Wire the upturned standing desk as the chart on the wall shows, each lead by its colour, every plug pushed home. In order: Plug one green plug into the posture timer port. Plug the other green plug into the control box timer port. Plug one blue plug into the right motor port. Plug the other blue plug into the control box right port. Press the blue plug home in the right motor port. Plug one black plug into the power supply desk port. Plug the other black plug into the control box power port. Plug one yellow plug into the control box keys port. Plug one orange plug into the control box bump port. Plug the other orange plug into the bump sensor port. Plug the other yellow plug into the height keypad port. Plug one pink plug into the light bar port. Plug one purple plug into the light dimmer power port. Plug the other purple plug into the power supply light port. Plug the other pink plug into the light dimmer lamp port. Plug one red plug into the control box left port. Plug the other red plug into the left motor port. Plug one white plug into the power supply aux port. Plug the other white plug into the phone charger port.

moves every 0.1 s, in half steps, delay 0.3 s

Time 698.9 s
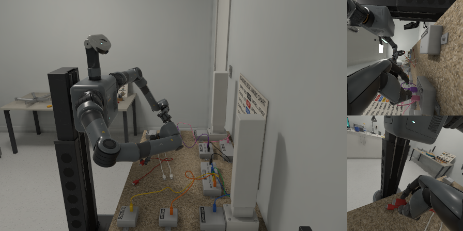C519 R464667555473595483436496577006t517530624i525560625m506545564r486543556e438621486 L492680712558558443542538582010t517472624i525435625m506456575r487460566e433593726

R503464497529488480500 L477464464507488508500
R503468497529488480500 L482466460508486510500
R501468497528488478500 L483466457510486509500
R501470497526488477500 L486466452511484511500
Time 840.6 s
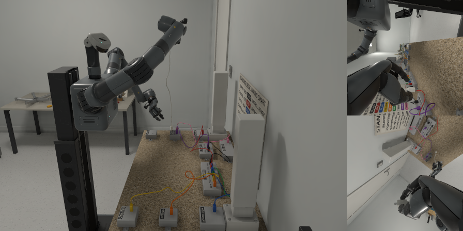C519 R509519648512475596516596523004t517531623i524558625m506545563r486543556e468550526 L478658680567564461532522592014t517475624i525432625m506457575r487460567e404560722

hold
hold
hold
hold
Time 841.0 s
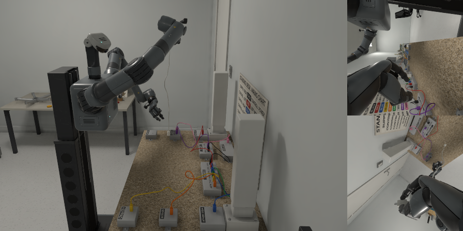C519 R508519648512475596516596523003t517532623i524558625m506545563r486543556e468550526 L478658680567564461532522592014t517475624i525432625m506457575r487460567e404560722

hold
hold
hold
hold
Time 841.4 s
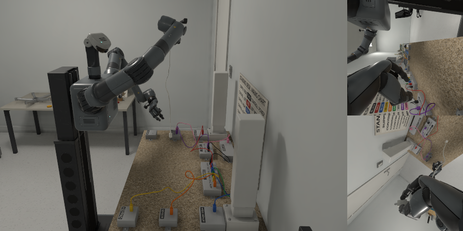C519 R508519648512475596516596523003t516532623i524558625m506545563r486543556e468550526 L478658680567564461532522592014t517475624i525432625m506457575r487460567e404560722

hold
hold
hold
hold
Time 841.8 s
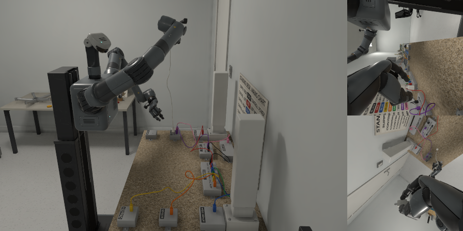C519 R509519648512475596516596523003t516532623i524558625m506545563r486543556e468550526 L478658680567564461532522592014t517475624i525432625m506457575r487460567e404560722

hold
hold
hold
hold
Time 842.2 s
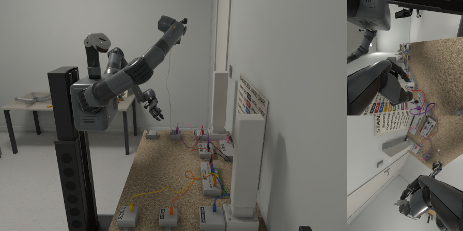C519 R508519648512475596516596523003t516532623i524558625m506545563r486543556e468550526 L478658680567564461532522592014t517475624i525432625m506457575r487460567e404560722

hold
hold
Rt503508498
hold
